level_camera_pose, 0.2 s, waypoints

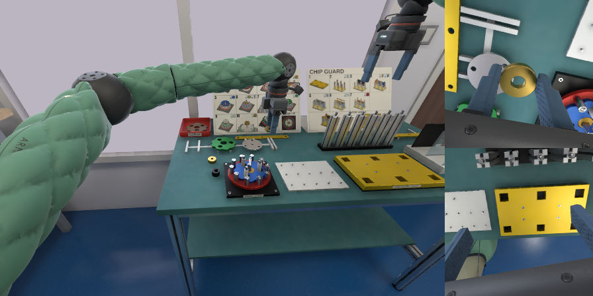R 491 126 594, 0 100 0, 97 0 23, 110. L 183 311 624, -1 100 1, 6 1 -100, 39. Base. Camera 424, 0 54 84, 100 0 0
R623531399500600500597500523110 L546578406499600501506501400039 B500500500

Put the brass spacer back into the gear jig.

L538575393499600501507501400026
